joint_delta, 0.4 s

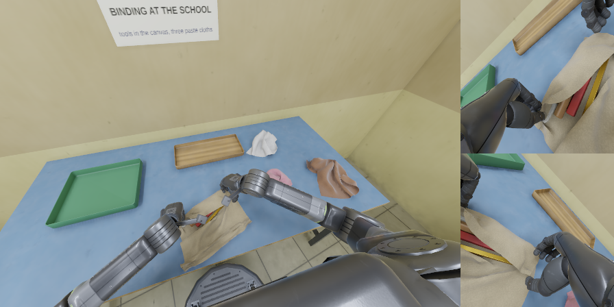R joints 20 36 -46 118 23 -70 34, 390 -111 56, -2 5 -100, 93 37 0, 44, tips 15 17 124, 21 76 125, 4 76 125, -12 77 122, -27 79 109. L joints 18 31 -58 121 -1 -86 63, 348 95 29, 0 0 -100, -100 0 0, 0, tips 14 -39 126, 21 -52 126, 3 -47 126, -13 -47 122, -27 -49 110. Torso joints 370. Base. Camera 69 -22 663, 66 -19 -73, -27 -96 0

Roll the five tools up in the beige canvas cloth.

R500500500500500500500499t500500500i500500500m500500500r500500500l500500500 L508500508516512481492500t502485495i499508497m501504498r500500500l500500500
